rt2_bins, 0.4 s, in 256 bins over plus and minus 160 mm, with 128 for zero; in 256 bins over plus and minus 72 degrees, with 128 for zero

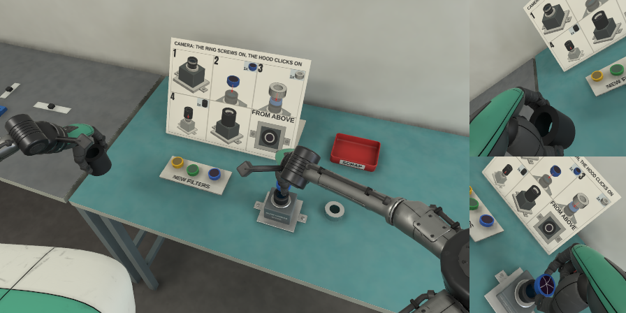R 535 -288 928, 0 0 -100, 100 -1 0, 18, tips 15 24 124, 15 69 125, 6 45 62, -10 42 56, -22 41 51. L 595 179 972, 0 0 -100, -99 17 0, 49, tips 15 -13 124, 24 -78 125, 7 -77 126, -10 -43 56, -22 -42 51. Camera 30 -218 1636, 64 5 -77, 1 -100 -6

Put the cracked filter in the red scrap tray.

0 152 94 138 128 128 120 247 128 128 128 128 128 128 128 128 128 128 128 128 128 128 128 128 128 128 128 128 128 164 128 128 128 128 128 128 128 128 128 128 128 128 128 128 128
